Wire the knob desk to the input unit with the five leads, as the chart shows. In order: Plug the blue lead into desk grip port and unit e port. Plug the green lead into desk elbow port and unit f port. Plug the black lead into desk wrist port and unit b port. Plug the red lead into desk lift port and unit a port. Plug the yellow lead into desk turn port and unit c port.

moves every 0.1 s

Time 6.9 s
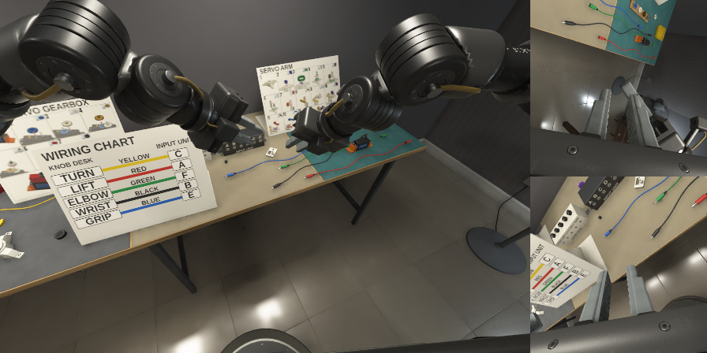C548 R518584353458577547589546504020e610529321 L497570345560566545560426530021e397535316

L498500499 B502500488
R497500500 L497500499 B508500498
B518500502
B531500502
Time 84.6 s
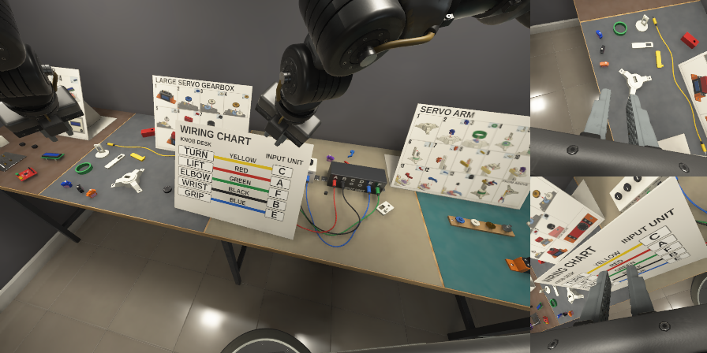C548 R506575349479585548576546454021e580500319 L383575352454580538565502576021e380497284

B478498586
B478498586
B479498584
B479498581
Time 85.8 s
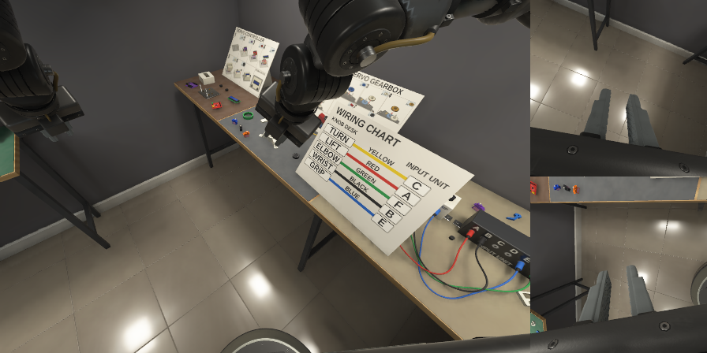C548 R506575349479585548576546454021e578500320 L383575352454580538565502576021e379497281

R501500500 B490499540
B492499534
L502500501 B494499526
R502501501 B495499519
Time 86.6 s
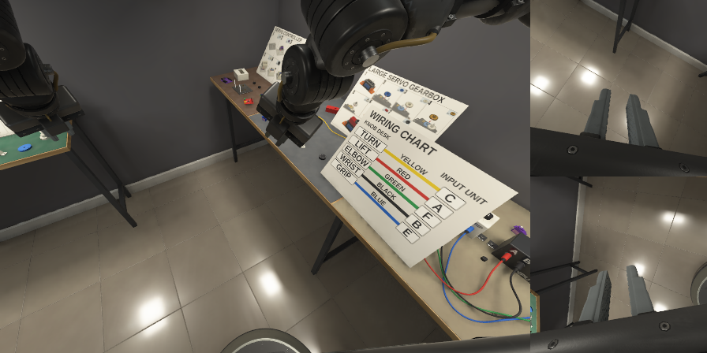C547 R506574349479585549576546454021e580500320 L383575353454580538566502575021e380497284

B523499502
B531500505
R499502504499500500500 B539500507
B547500506
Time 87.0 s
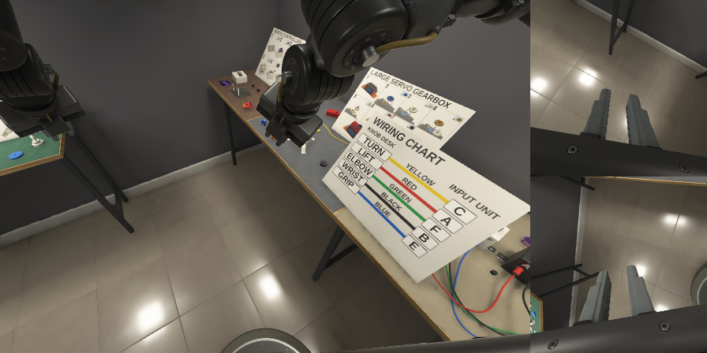C547 R506575349478585549576546454021e579500322 L383575353454580538566502575021e379497286

B554500505
B559500505
B564501505
B567501505
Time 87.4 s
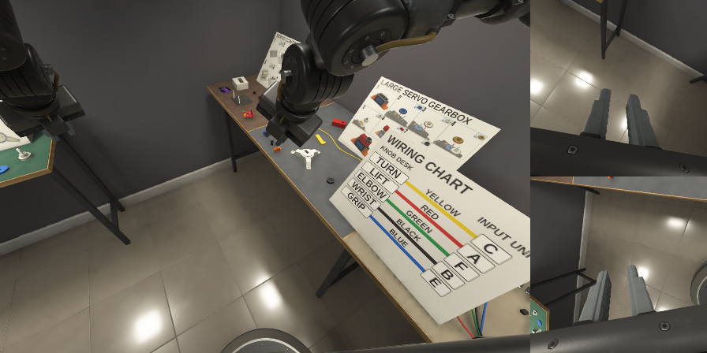C547 R506575349478585548576546454021e580500320 L383575353454580538566502575021e380497284

B570501504
B572501502
B572501502
B571501501
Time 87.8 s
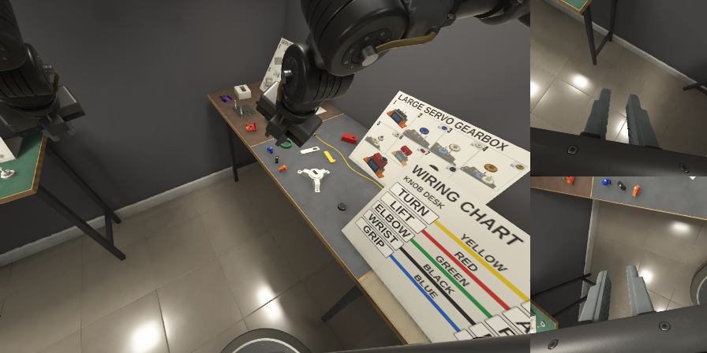C548 R506575349479585548576546454021e580500319 L384575353454580538566502575021e380497284

B568501501
B565501500
R500499498 B561501500
B554501499
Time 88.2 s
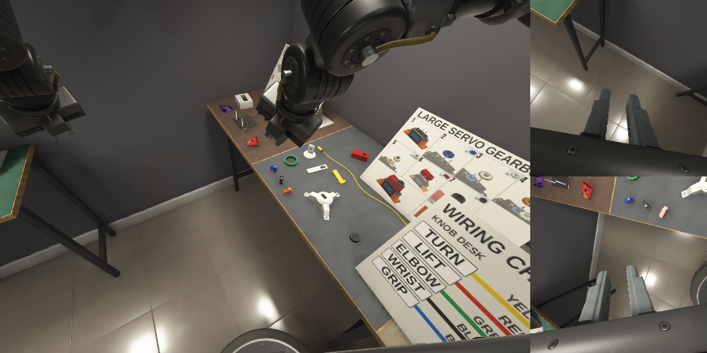C548 R506575349479585548576545453021e580500319 L384575353454580538566502575021e380497283

B549500499
B541500498
B533500500
B525500501
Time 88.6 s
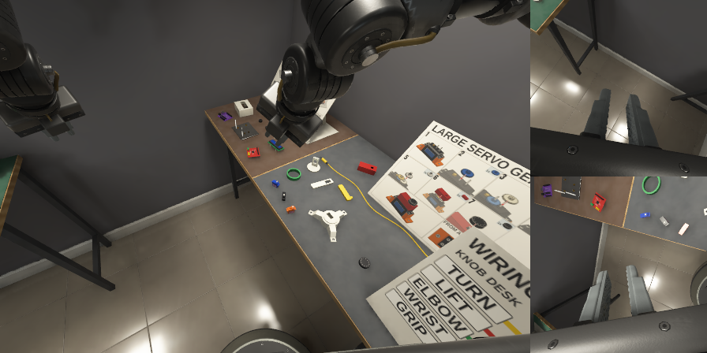C548 R506575349478585548576545453021e580500318 L383575353454580538566502575021e380497283

B516500500
B507500499
B502500495
B501500486
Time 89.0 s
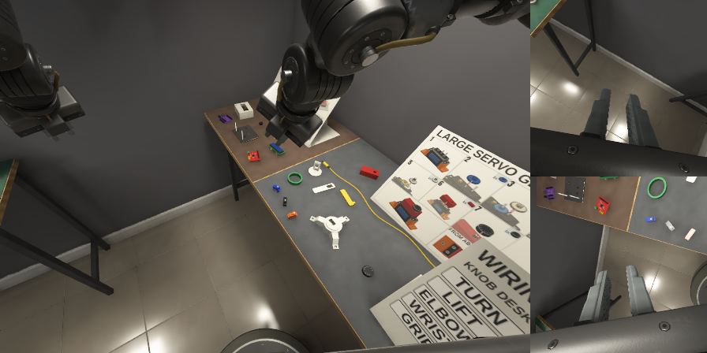C548 R506575349479585548576545454021e580500319 L384575353454580538566502575021e380497283

B503500475
R502501501 L502500502 B504500464
B505500455
L502500502 B506500446
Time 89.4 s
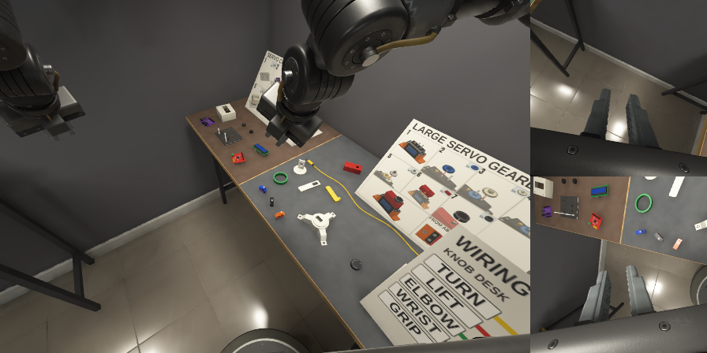C548 R507575349479585548576545454021e580500319 L384575353454580538566502575021e381497283

R502499499 L502499500 B508500439
R502499499 B509500431
B509500425
B509500421
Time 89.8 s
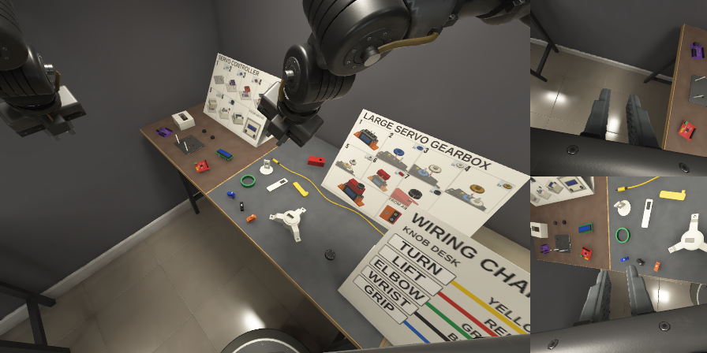C548 R507575349479585548576545454021e581500319 L384575353454580538566502575021e381497284

L502500501 B510500420
B510500419
B510500417
B510500419
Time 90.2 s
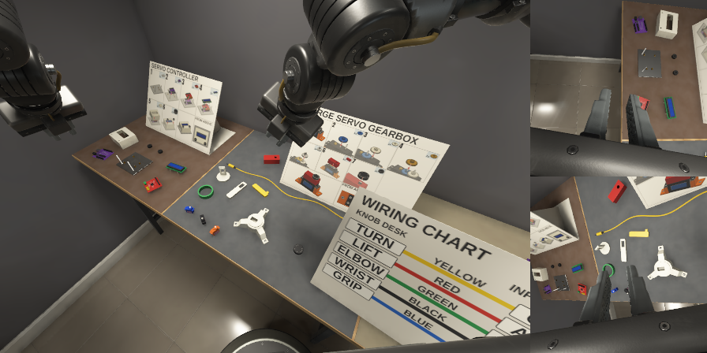C548 R507575349479585548576545454021e581500319 L384575353454580538566502575021e381497284

B509500424
B509500428
B508500434
L499499498 B508500441
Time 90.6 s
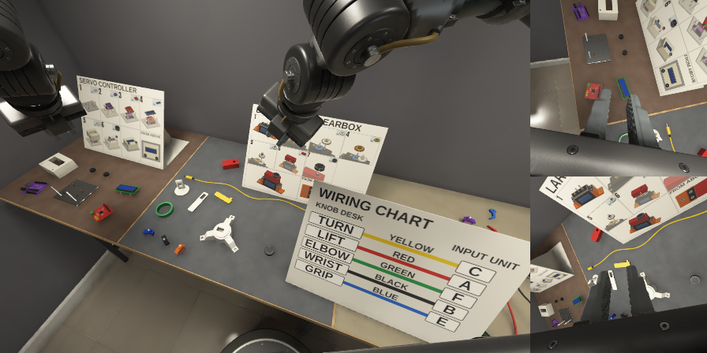C548 R507575349478585548576546454021e580500319 L384575353454580538566502575021e381497284

B506500450
B505500460
L498500499 B504500470
R498499499 L498500498 B503500481
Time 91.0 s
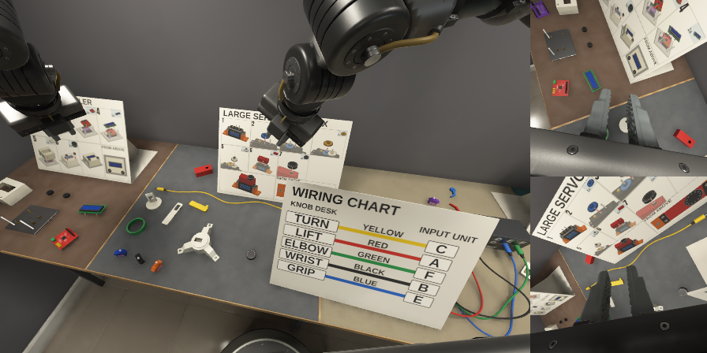C548 R507575349478585548576546454021e581500319 L384575353454580538566502575021e381497285

B501500492
R498500499 L498500498
hold
hold
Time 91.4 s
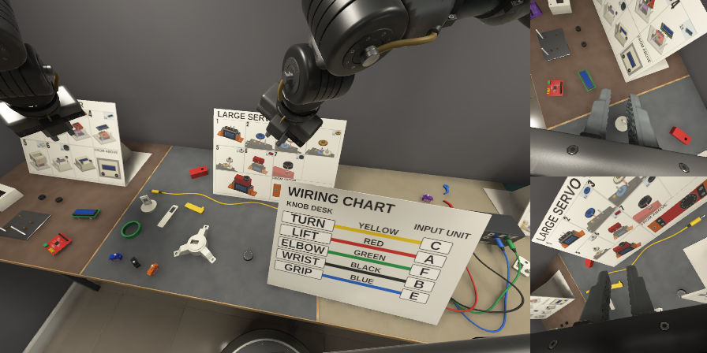C548 R506575349478585548576546454021e580500319 L383575353454580538566502575021e380497284

R500500500
hold
hold
hold
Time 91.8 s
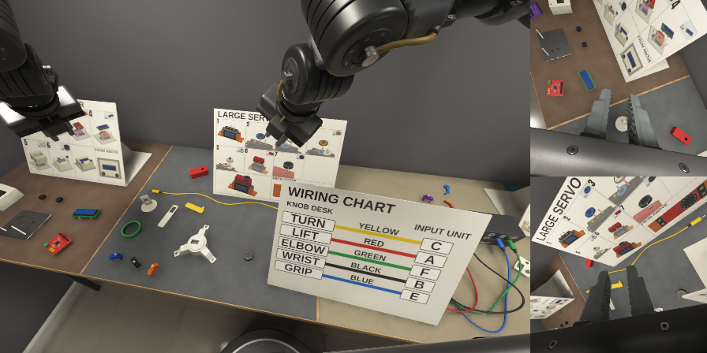C548 R506575349478585548576546454021e580500319 L383575353454580538566502575021e380497283

R504510503499504502500 L500510504501499496500
R509521508498509504500 L502520509503498491500
R514533515496513507500 L504530514504496486500
R517539521496516509500 L507534515504494484500
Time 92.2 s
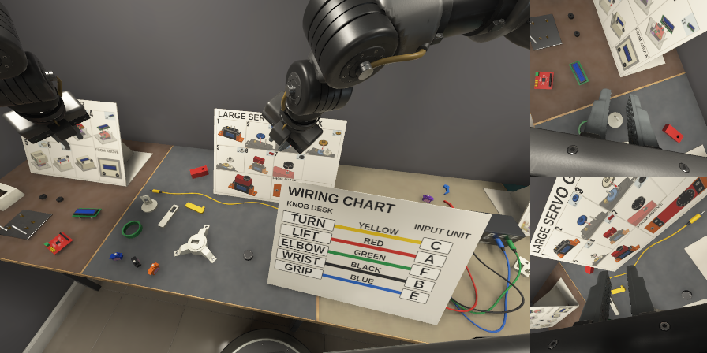C547 R509582352479585548568548445021e582506323 L384582356462584539564493577021e376502285

R522543525495518509500 L511537513503493484500e485531508
R524543525494518508500 L514536511502493486500e488532511
R523542521492517507500 L516537510500492487500e492533514
R522542515491517507500 L516539510498492487500e496534516
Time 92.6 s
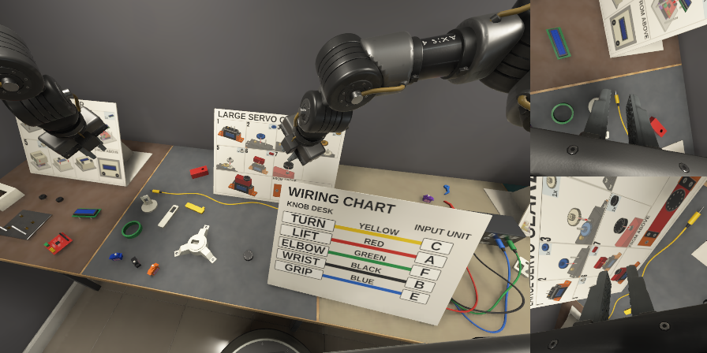C548 R518600362481587545546549426021e590521328 L389597361475589538552479583021e371515289

R520540507490517505500 L516542512496492487500
R518537498489517504526 L515542514495492487500
R515533490489516503500e504517503 L515539515493492487500
R513531485488515502500 L514535514492493487500
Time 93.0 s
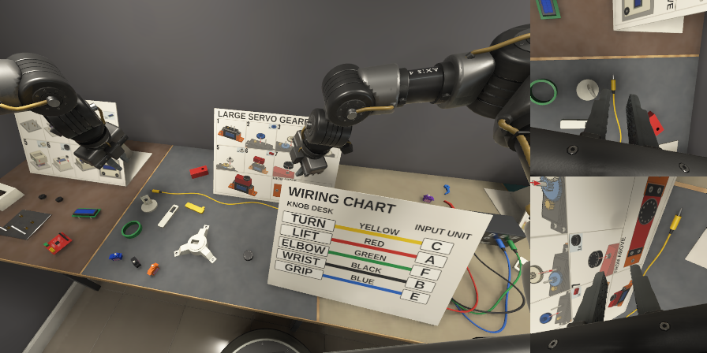C548 R525615362485592536524539411036e594531329 L395614366488595529538477590021e374527297

R510526484487515500500 L513528513491493488500
R509523485486515499500 L510522511490493489500
R507520486485515498500 L509516510489493490500
R506519488485514497500 L508511508489494491500
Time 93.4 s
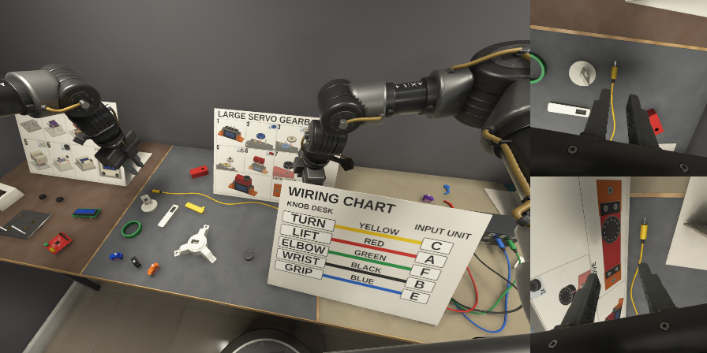C548 R529624357490597522506523403047e592537331 L399623371500599516527484595021e381535306

R504519488486514496500 L507508505489494491500
R503521488487513496500e483507505 L506509503489494492500
R502523490490510496500e484504504 L504514502491496494500
R501524493493506497500e486509504 L503518501494497496500
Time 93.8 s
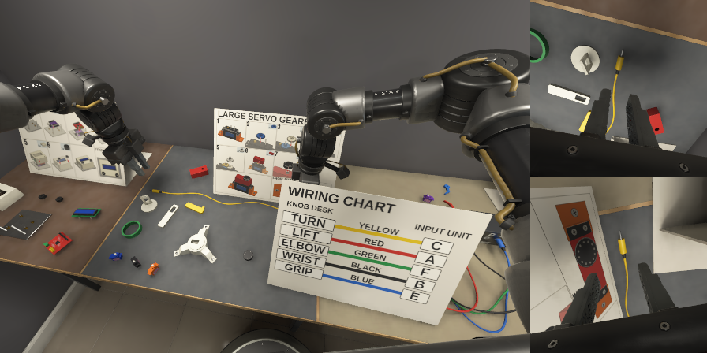C548 R531633352499600503487503401047e585540333 L402628373512599500517498599021e391540313

R500522494e493512503 L501518500
R500516496499501500500 L500515500
R500509497 L500509500
hold
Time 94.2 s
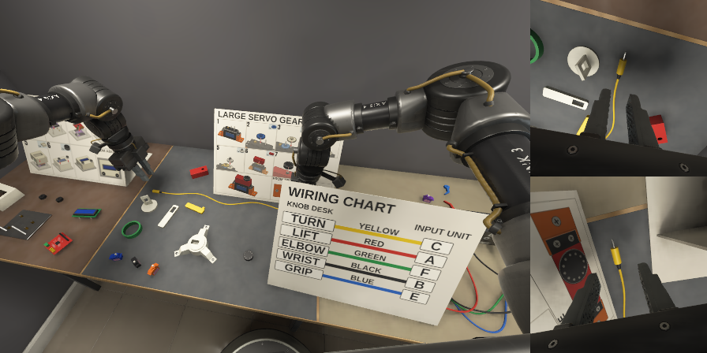C548 R531641350500600500484500401047e583544334 L403634373514599498515500599021e393545315

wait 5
R500499500
hold
hold
R500500500
hold
R500507499 L500509499
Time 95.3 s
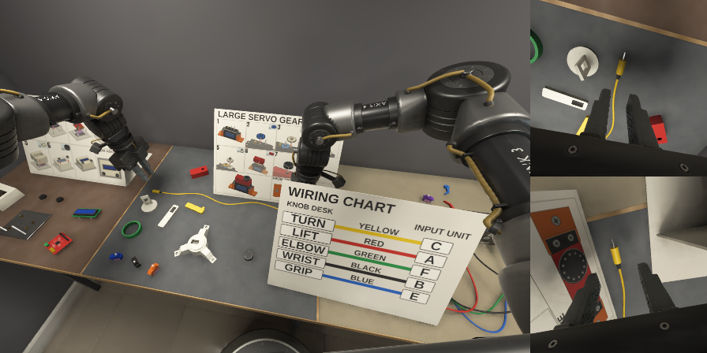C548 R530641350500600500484500401047e583544334 L403634373514599498515500599021e393545315

R501518496500501500500 L500525499500501500500
R501527495 L501537500
R501527497 L501538500
R501523498 L500532500500501500500
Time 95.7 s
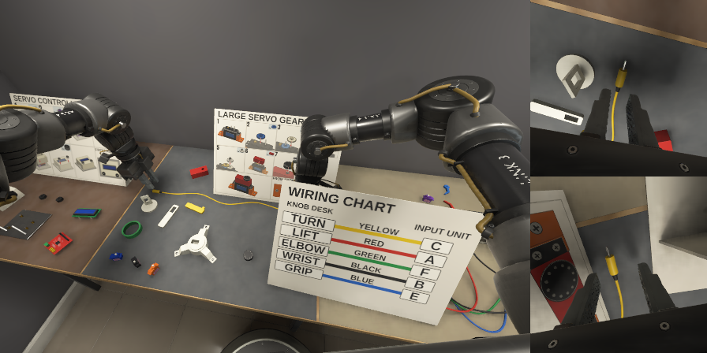C548 R531650349500600500483500401047e583551334 L403646373514599498516500599021e395553316

R501517498 L500525500
R500513498 L500518500
R500509499 L500513500
R500506500 L500508500
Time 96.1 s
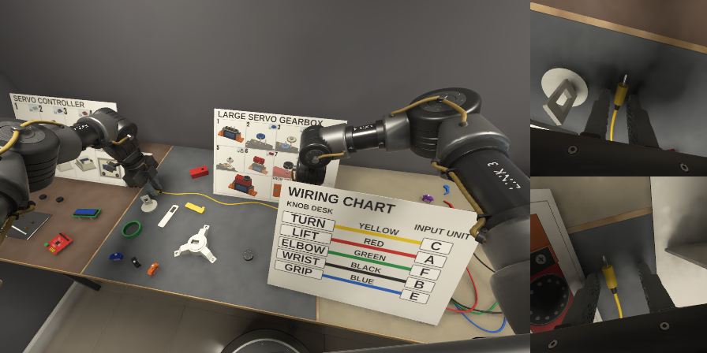C548 R531656348500600500483500401047e582555334 L403655373514599497517500599021e398560317

hold
R500501500 L500501500
R500501500500500500460 L500500500500500501479
R500501500500500500460
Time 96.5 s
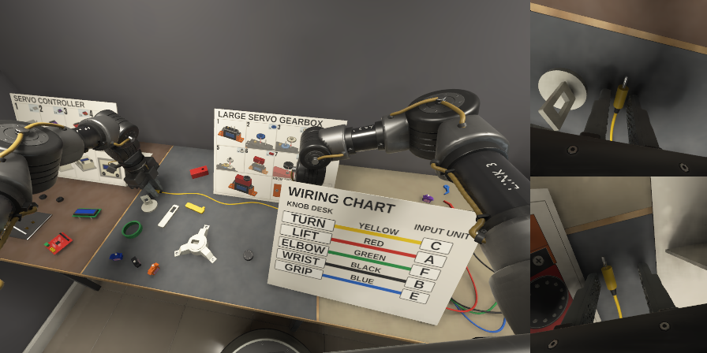C547 R531656349500600500483500401047e582556334 L403656373514599498517500599021e398560317

R500501500500500500460 L500500500500500500500
R500501500500500500464
hold
hold
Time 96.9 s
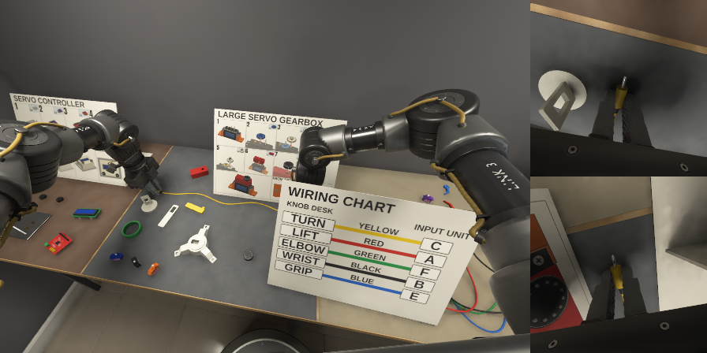C548 R531656349500600500483500401011e582556334 L403656373514599498517500599011e398560317

hold
hold
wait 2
R499490501 L502488500501500500500
R498476503501498500500e501480501 L505476501502501501500
